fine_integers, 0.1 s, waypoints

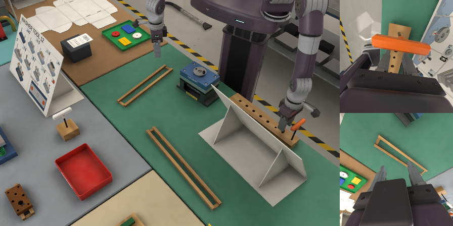R 396 -203 1032, 0 0 -100, 76 65 0, 60. L 388 434 929, 0 0 -100, 96 -27 0, 34. Base. Camera 1384 559 1974, -55 -39 -74, -57 82 0
39613,-20335,103178,-13062,-28571,-67,6040,38757,43441,92928,25042,18943,44,3358,0,0,0

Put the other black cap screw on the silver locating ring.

39615,-20337,103178,-13049,-28542,12,6040,38693,43881,90330,25005,18984,24,3358,1,11,1
